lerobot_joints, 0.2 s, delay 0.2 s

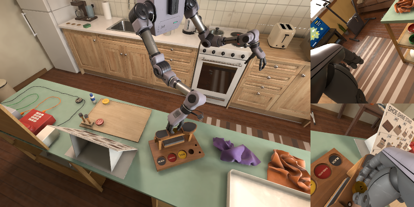R joints 36 3 53 -33 -99 104, 556 -407 167, 1 0 -100, -32 -95 -1, 19, tips 14 29 124, 22 63 125, 5 63 125, -12 43 55, -28 40 51. L joints 24 25 91 25 -78 0, 592 424 256, 0 0 -100, -100 0 0, 96, tips 15 12 123, 26 -105 124, 5 -106 125, -16 -106 122, -40 -102 103. Torso joints 757. Base. Camera 848 -807 892, -52 45 -72, 66 75 -1
{"right_j1.pos": 36.1, "right_j2.pos": 3.1, "right_j3.pos": 53.3, "right_j4.pos": -33.0, "right_j5.pos": -99.3, "right_j6.pos": 103.9, "right_grip.pos": 19, "right_thumb_x.pos": 14.5, "right_thumb_y.pos": 29.5, "right_thumb_z.pos": 123.7, "right_index_x.pos": 21.9, "right_index_y.pos": 63.0, "right_index_z.pos": 124.9, "right_middle_x.pos": 5.0, "right_middle_y.pos": 63.1, "right_middle_z.pos": 125.0, "right_ring_x.pos": -11.8, "right_ring_y.pos": 43.0, "right_ring_z.pos": 55.5, "right_little_x.pos": -27.7, "right_little_y.pos": 40.1, "right_little_z.pos": 50.7, "left_j1.pos": 24.1, "left_j2.pos": 24.6, "left_j3.pos": 90.9, "left_j4.pos": 24.5, "left_j5.pos": -77.8, "left_j6.pos": 0.4, "left_grip.pos": 100, "left_thumb_x.pos": 15.0, "left_thumb_y.pos": 12.0, "left_thumb_z.pos": 123.1, "left_index_x.pos": 25.9, "left_index_y.pos": -105.4, "left_index_z.pos": 124.4, "left_middle_x.pos": 5.0, "left_middle_y.pos": -106.2, "left_middle_z.pos": 125.3, "left_ring_x.pos": -16.1, "left_ring_y.pos": -106.3, "left_ring_z.pos": 121.7, "left_little_x.pos": -39.7, "left_little_y.pos": -102.0, "left_little_z.pos": 103.2, "t1.pos": 756.7, "forward.pos": 0.0, "left.pos": 0.0, "turn_left.pos": 0.0}

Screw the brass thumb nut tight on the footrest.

{"right_j1.pos": 43.4, "right_j2.pos": 3.4, "right_j3.pos": 41.0, "right_j4.pos": -29.1, "right_j5.pos": -104.2, "right_j6.pos": 119.8, "right_grip.pos": 4, "right_thumb_x.pos": 18.4, "right_thumb_y.pos": 53.4, "right_thumb_z.pos": 115.8, "right_index_x.pos": 20.9, "right_index_y.pos": 51.0, "right_index_z.pos": 121.0, "right_middle_x.pos": 5.0, "right_middle_y.pos": 51.1, "right_middle_z.pos": 120.1, "right_ring_x.pos": -11.6, "right_ring_y.pos": 42.6, "right_ring_z.pos": 55.5, "right_little_x.pos": -27.5, "right_little_y.pos": 40.1, "right_little_z.pos": 50.6, "left_j1.pos": 24.1, "left_j2.pos": 24.7, "left_j3.pos": 90.8, "left_j4.pos": 24.6, "left_j5.pos": -77.8, "left_j6.pos": 0.4, "left_grip.pos": 100, "left_thumb_x.pos": 15.0, "left_thumb_y.pos": 11.9, "left_thumb_z.pos": 123.1, "left_index_x.pos": 25.9, "left_index_y.pos": -105.4, "left_index_z.pos": 124.4, "left_middle_x.pos": 5.0, "left_middle_y.pos": -106.2, "left_middle_z.pos": 125.3, "left_ring_x.pos": -16.1, "left_ring_y.pos": -106.3, "left_ring_z.pos": 121.7, "left_little_x.pos": -39.7, "left_little_y.pos": -102.0, "left_little_z.pos": 103.2, "t1.pos": 756.7, "forward.pos": 0.0, "left.pos": 0.0, "turn_left.pos": 0.0}
